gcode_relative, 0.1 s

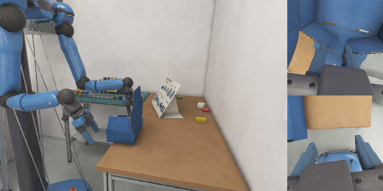R 415 -211 106, 44 19 -88, 3 -98 -20, 75. L 546 167 78, 17 -2 -99, -98 7 -17, 33. Base. Camera 706 -944 507, -8 96 -25, 100 9 3

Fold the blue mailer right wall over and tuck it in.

T1 G91 G1 X4.3 Y-7.4 Z-2.5 A2.9 B2.2 C0.5 S83.1
T2 G91 G1 X0.0 Y0.0 Z0.0 A0.0 B0.0 C0.0 S34.1
